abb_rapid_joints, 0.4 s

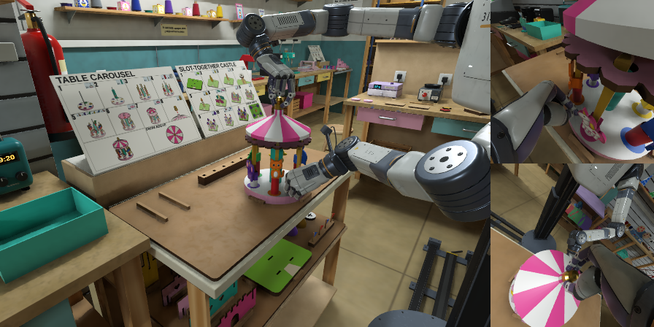R joints 96 43 -103 72 132 -96 -111, 532 -250 298, 1 0 -100, -76 65 -1, 19, tips 15 28 124, 23 61 125, 6 62 125, -10 40 61, -21 39 56. L joints 47 4 -95 83 -3 -66 133, 502 -163 50, 20 -55 -81, -94 -34 -1, 0, tips 9 -52 121, 19 -44 123, 6 -46 63, -10 -43 56, -22 -42 51. Torso joints 805. Base. Camera 658 624 471, -2 -92 -39, -100 2 0
T_ROB_R: MoveAbsJ [96.4,42.5,-103.4,72.1,131.6,-96.3,-111.3], vmax, fine, tool0;
T_ROB_R: g_MoveTo 18.8;
T_ROB_R: Set_thumb [14.7,27.6,123.8];
T_ROB_R: Set_index [23.3,60.7,125.1];
T_ROB_R: Set_middle [6.2,62.1,124.9];
T_ROB_R: Set_ring [-9.7,40.4,61.3];
T_ROB_R: Set_little [-20.6,39.1,55.5];
T_ROB_L: MoveAbsJ [47.4,4.0,-94.9,82.9,-2.8,-65.5,133.5], vmax, fine, tool0;
T_ROB_L: g_MoveTo 0.0;
T_ROB_L: Set_thumb [9.3,-51.9,120.7];
T_ROB_L: Set_index [18.9,-44.0,123.0];
T_ROB_L: Set_middle [6.4,-45.5,63.0];
T_ROB_L: Set_ring [-9.8,-43.3,56.1];
T_ROB_L: Set_little [-21.9,-42.2,51.2];
Set_torso [804.6];
Set_base [0.0,0.0,0.0];

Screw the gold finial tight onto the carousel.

T_ROB_R: MoveAbsJ [99.4,58.8,-105.7,91.6,127.7,-62.2,-63.5], vmax, fine, tool0;
T_ROB_R: g_MoveTo 3.4;
T_ROB_R: Set_thumb [18.7,56.6,112.8];
T_ROB_R: Set_index [21.3,47.2,119.6];
T_ROB_R: Set_middle [5.7,47.6,118.4];
T_ROB_R: Set_ring [-9.7,40.4,58.4];
T_ROB_R: Set_little [-20.5,39.1,52.7];
T_ROB_L: MoveAbsJ [47.1,3.8,-95.1,81.9,-2.8,-64.9,133.6], vmax, fine, tool0;
T_ROB_L: Set_thumb [16.7,-58.5,118.8];
T_ROB_L: Set_index [19.4,-36.2,119.3];
T_ROB_L: Set_middle [6.4,-44.7,62.8];
T_ROB_L: Set_ring [-10.0,-43.1,56.3];
T_ROB_L: Set_little [-21.6,-41.9,51.6];
